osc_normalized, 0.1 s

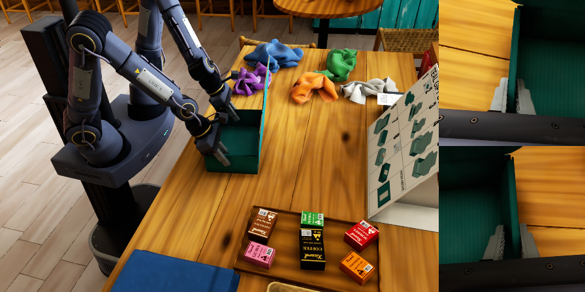R 494 -105 50, 48 11 -87, 20 -98 -2, 21. L 446 134 47, 48 9 -87, 19 -98 0, 11. Base. Camera 842 -903 808, -33 71 -63, 93 35 -9

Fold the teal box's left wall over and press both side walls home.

[0.001, 0.000, -0.005, 0.009, -0.063, 0.005, 0.79, -0.003, 0.002, -0.002, 0.015, -0.047, -0.002, 0.85, 0.000, 0.000, 0.000]
